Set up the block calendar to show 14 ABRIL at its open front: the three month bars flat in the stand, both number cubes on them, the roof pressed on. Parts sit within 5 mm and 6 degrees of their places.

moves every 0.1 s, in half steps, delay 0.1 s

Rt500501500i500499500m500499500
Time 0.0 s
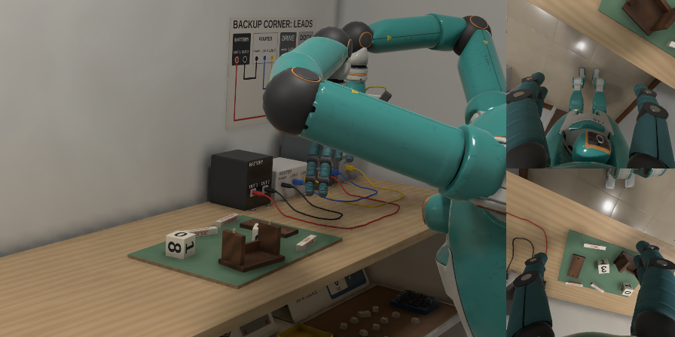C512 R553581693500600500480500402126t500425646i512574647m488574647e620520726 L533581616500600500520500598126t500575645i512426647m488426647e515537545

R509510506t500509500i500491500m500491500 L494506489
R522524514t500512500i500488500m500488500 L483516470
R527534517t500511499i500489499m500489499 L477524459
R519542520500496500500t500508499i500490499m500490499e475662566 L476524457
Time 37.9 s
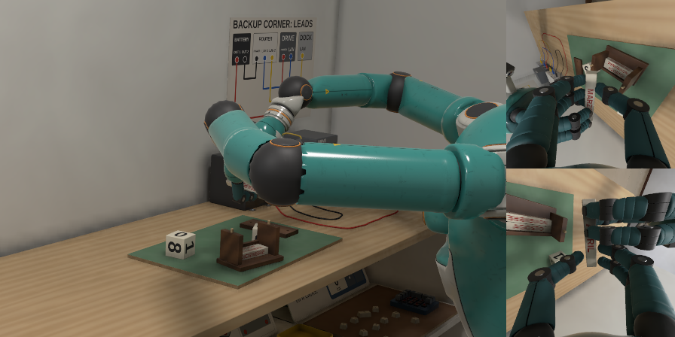C512 R495592658453569445477430432024t500479645i512520646m488520646e584554733 L503595649525567569454572448010t500514645i512487647m488487646e511561537

Rm500502500
hold
R507490507
R516476521
R530462536504498499500
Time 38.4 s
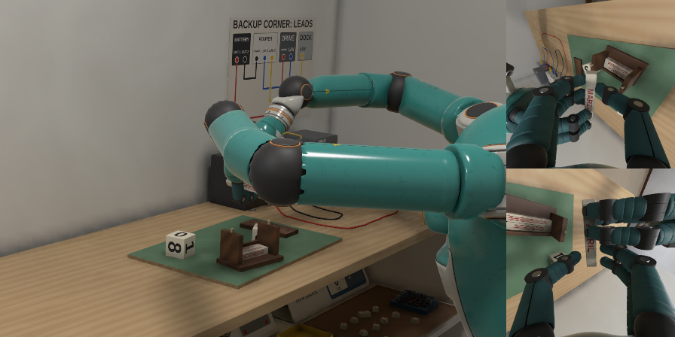C512 R496591659453569445477430432027t500477645i512521646m488522647e586552733 L503595649525567569454572448010t500514645i512487647m488487646e511561537

R548458548511496496500
R563472553524490490500 L502502500498510510500
R576508551542482482500 L504504501492524529500
R581532546552476475500e511476498 L504506503488536542500
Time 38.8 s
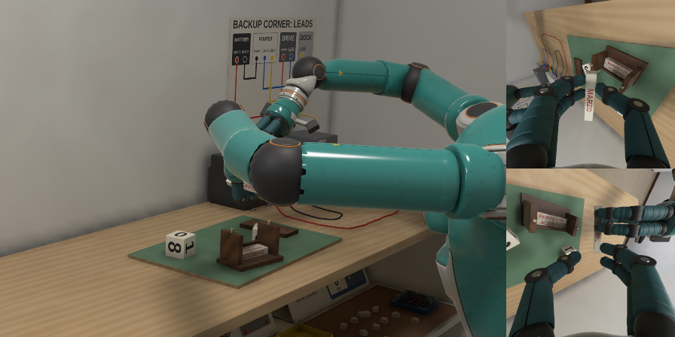C512 R508585669459578452478441422027t500477645i512522646m488522647e596546735 L504595649525569567448568449010t500514645i512487647m488487646e511560539

R581542544554472472500e499480496 L501508504487544548500
R575542543550472471500 L503508505485548548500
R568538540544474472500 L506510503483550546500
R559530534537476475500 L506508503484552542500
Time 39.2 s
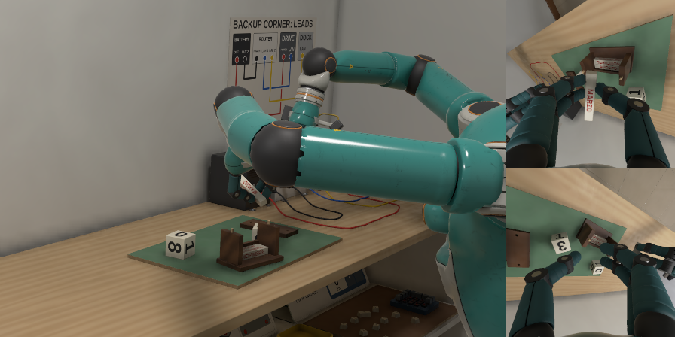C512 R525594680483596480487477403027t500477645i512522646m488522647e595544735 L504597649518583552414539467010t500514645i512487647m488487646e512554547

R546524527528480479500 L506510503482554539500
R533520519521486484500 L506508503481556537500
R520514512514492489500 L507508503479556535500
R511506508507496493500 L507512503477558532500
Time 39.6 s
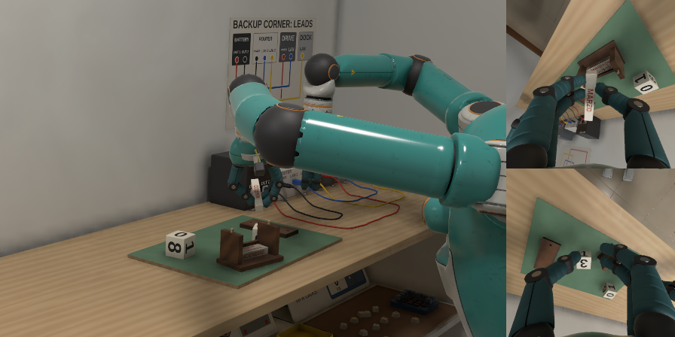C512 R534598685498600498499498400027t500477645i512522646m488522647e593544734 L505599649511593534401510503010t500514645i512487647m488487646e513549557

R504502503503498496500 L507516505476560528500
L507528505475560524500
R500500500 L506546503473558521500
L504564501478550518500
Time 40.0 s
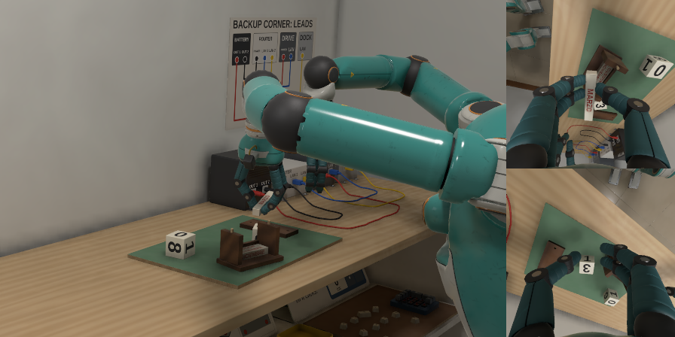C512 R535599686500600500500500400027t500477645i512522646m488522647e592544734 L507605650502599513411496545010t500514645i512487647m488487646e516548569

L502578500486532511500
L500580498493516505500
L500566498
L500548500e499518504
